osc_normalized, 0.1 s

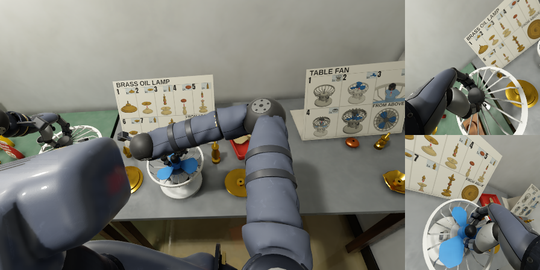R 476 36 163, -1 0 -100, 92 -39 0, 38, tips 15 20 124, 24 72 125, 7 73 125, -10 40 66, -22 39 59. L 450 370 287, 0 -1 -100, -100 0 0, 32, tips 15 -21 124, 23 -68 126, 6 -68 125, -10 -43 56, -22 -42 51. Camera 28 -159 820, 64 12 -76, 8 -99 -8

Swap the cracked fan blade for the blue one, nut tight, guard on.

[-0.002, -0.002, -0.002, -0.002, -0.001, 0.319, 0.21, 0.000, 0.000, 0.000, 0.000, 0.000, 0.000, 0.000, 0.000, 0.000, 0.000, 0.000, 0.000, 0.000, 0.000, 0.000, 0.000, 0.000, 0.000, 0.000, 0.000, 0.000, 0.64, 0.000, 0.000, 0.000, 0.000, 0.000, 0.000, 0.000, 0.000, 0.000, 0.000, 0.000, 0.000, 0.000, 0.000, 0.000]
